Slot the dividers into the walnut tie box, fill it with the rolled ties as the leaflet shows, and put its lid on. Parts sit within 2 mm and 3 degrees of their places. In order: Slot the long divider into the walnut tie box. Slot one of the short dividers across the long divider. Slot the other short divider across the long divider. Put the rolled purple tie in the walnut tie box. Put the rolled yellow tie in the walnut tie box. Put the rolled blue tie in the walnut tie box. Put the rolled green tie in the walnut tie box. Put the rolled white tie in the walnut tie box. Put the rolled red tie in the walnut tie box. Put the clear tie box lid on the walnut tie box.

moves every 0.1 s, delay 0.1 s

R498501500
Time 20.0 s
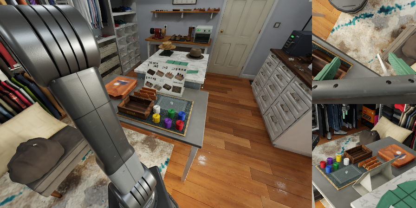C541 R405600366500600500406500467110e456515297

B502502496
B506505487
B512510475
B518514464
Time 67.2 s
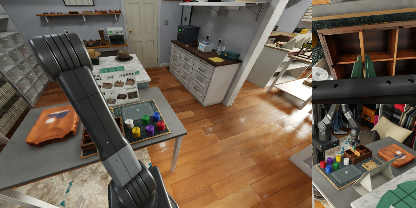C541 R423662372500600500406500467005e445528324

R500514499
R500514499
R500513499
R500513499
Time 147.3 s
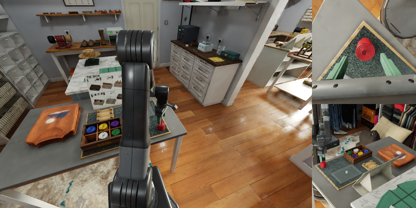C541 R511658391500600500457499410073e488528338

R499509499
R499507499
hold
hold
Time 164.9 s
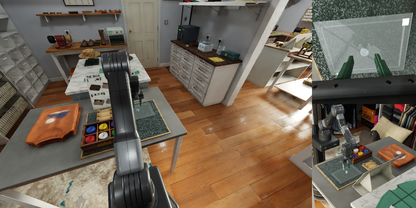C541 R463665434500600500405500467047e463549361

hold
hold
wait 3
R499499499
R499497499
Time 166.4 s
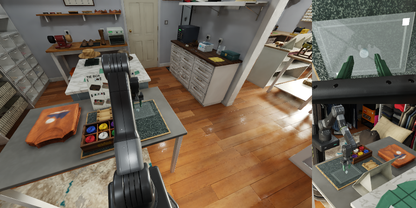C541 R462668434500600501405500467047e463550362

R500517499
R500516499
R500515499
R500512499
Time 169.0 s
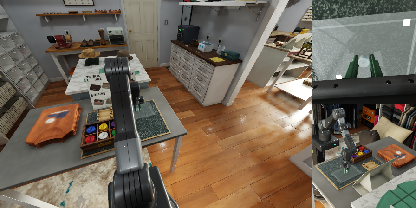C541 R462676433500600499405500467023e462555365

R500485499
R500484499
R500482499
R500480499
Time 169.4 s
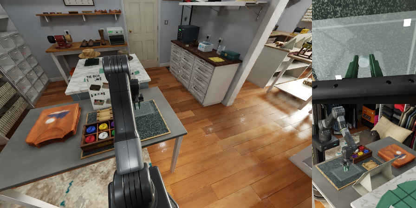C541 R462670433500600499405500467023e462552363

R500478499
R500476500
R499473500
R498473498
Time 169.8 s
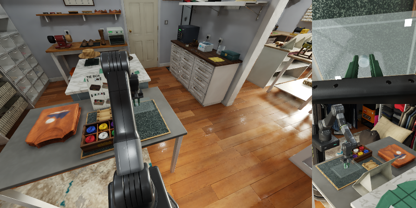C541 R462662433500600500405500467023e463547359

R493475492
R488480485
R483489479
R481496476
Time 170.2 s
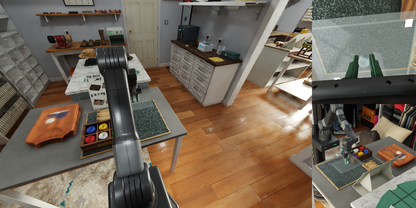C541 R459650430500600500405500467023e463541353

R480499475
R481499474
R481499474
R481499474
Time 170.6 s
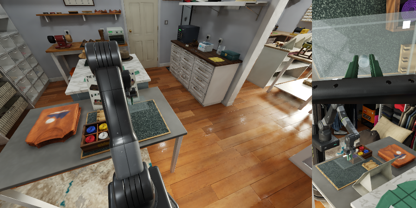C541 R452649421500600500405500467023e460536345

R481499475
R481499476
R481499476
R482499475
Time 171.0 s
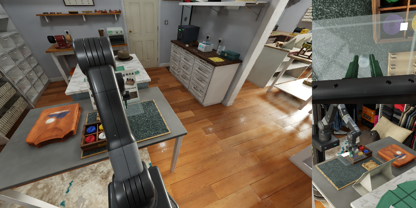C541 R443648410500600500405500467023e456532339

R482499475
R481500475
R481501475
R481500475500499500500
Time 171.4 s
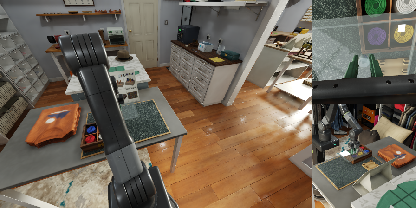C541 R433648399500600500405500468023e453529332

R482500475
R482500476500500500500
R482500476
R482500477
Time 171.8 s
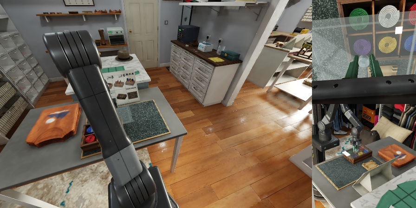C541 R425648388500600500406500467023e450527326

R483500478
R484500479
R486501481
R488504484
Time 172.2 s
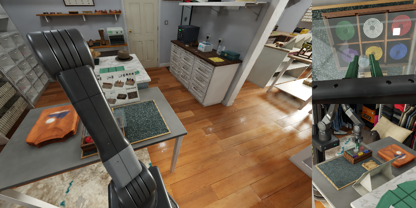C541 R418648380500600500406500467023e448526320

R491508488
R495512492
R498513495
R501514497
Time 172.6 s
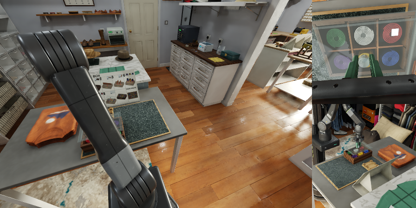C540 R413651373500600500406500467023e445526319

R501511499
R501508500
R501504500
R501502499
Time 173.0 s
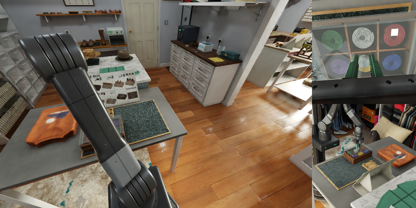C541 R413656373500600500406500467023e442528321

hold
hold
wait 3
R502500500
hold
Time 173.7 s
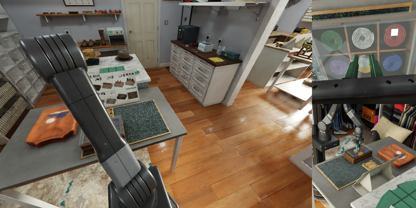C541 R413657373500600500406500467023e442528321

hold
R501500499
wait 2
R501501499
hold
R500502499
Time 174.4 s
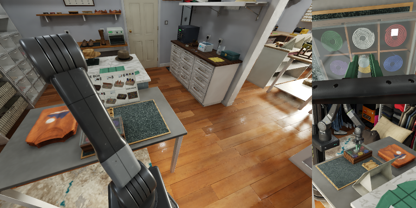C541 R413657373500600500406500467023e442528321

R500503499
R500503500
R500502500
R500502500
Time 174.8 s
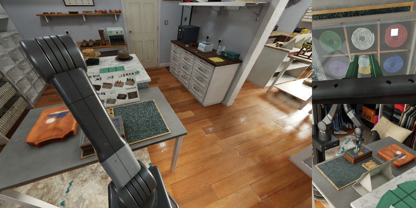C541 R413658373500600500406500467023e441529322

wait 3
R501500500
hold
R501501500
R501502499
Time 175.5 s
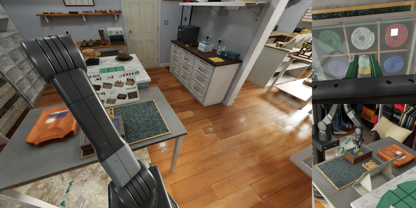C541 R413659373500600500406500467023e441529322

R501503499
R501503499
R501503500
R501503500
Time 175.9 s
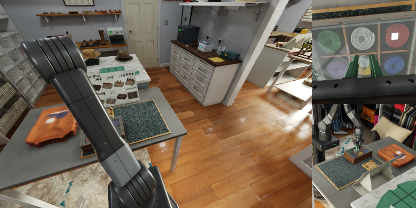C541 R412660373500600500406500467023e440530323

R501504500
R501506500
R501507499
R501507499
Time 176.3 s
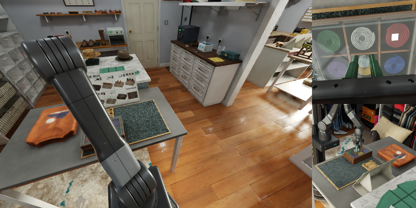C540 R413660373500600500406500467023e440530323

hold
hold
R501508500
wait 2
R501506500
R501504499
R501503499
R501502499
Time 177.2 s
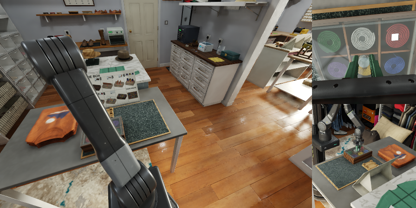C541 R413660373500600500406500467023e440530323

R501502498
R501502498
hold
R501502499500500500500
hold
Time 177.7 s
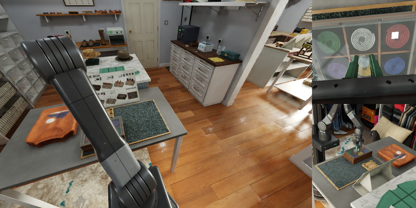C541 R413660372500600499406500467023e440530323

hold
R501501499
R501502499
R501503499
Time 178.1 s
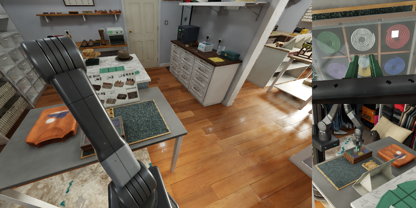C541 R413661373500600500406500467023e440530323

R501503500
R501504500
R501505500
hold
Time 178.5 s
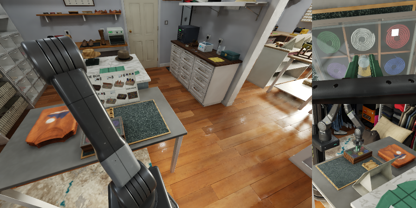C541 R413661373500600500406500467023e440530323

R500506499
hold
hold
R501507499
R501508499
R501509500
hold
R501510500
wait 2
R501507500
R501505500
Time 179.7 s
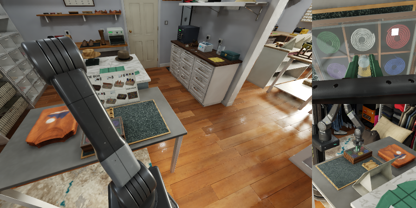C540 R413661373500600500406500467023e440530324

R501503500
R501502500500500500526
hold
hold
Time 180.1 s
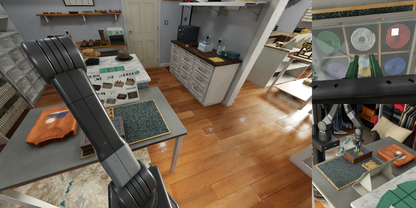C541 R413661373500600500406500467023e440530323

hold
hold
hold
hold
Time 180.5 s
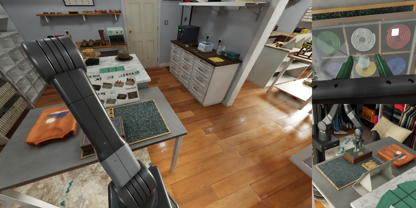C541 R413661373500600500406500467049e440530323

hold
R501497499
R501492499
R501484499
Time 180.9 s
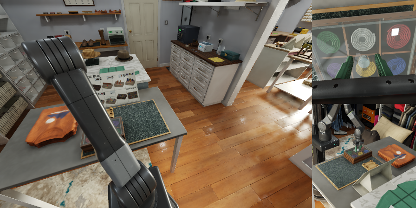C541 R413661373500600500406500467049e440530323

R501476498500500500516
R501468498
R501462497500500501533
R502459496
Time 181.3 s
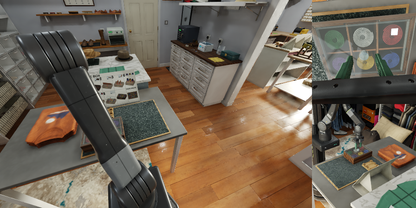C541 R413651372500600500406500467049e445525318

R502458494500500500540
R502458493500500499524
R502459492500500500518
R504464491500500500500
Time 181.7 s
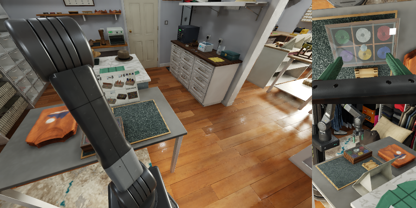C540 R413630370500600500406500467098e455519308

R504465492
R503469493
R502476494
R501486496
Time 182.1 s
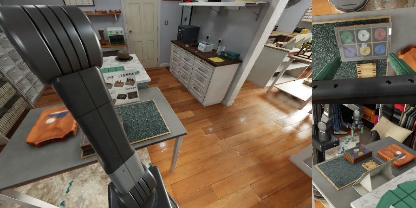C540 R414613367499600501406500467110e464515299

R501494498
R501501499
hold
hold
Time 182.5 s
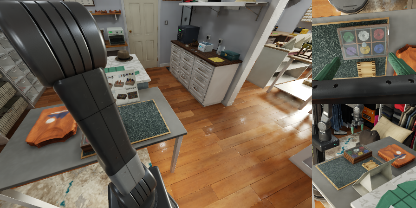C540 R415607366500600500406500467110e466515297

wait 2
R500506500
R500508500
hold
R501506499
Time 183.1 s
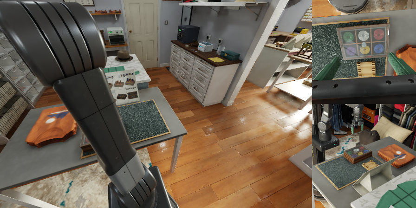C540 R415608366500600500406500467110e465515297

hold
hold
hold
hold
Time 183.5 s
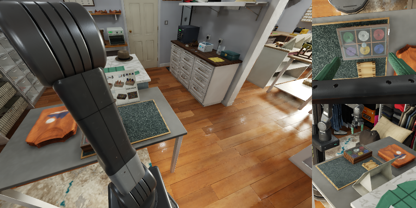C540 R415609366500600500406500467110e465515297

hold
hold
hold
hold
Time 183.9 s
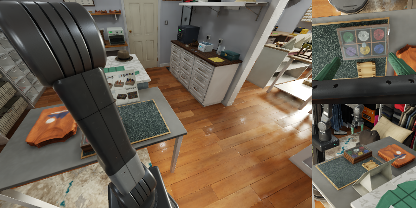C540 R415609366500600500406500467110e465515297

done
